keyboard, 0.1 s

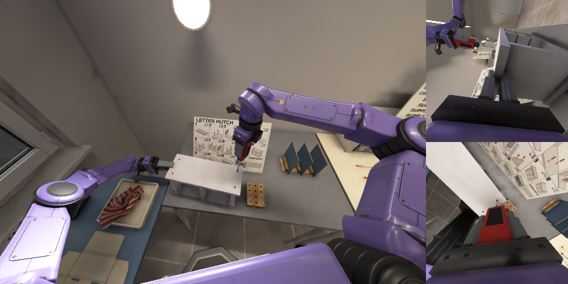R 112 419 341, -1 100 1, 68 0 74, 46. L -202 592 375, 100 0 -6, 0 100 0, 16. Base. Head -10 48. Camera 756, 0 74 67, 100 0 0

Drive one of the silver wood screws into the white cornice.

R> x10 L> x16
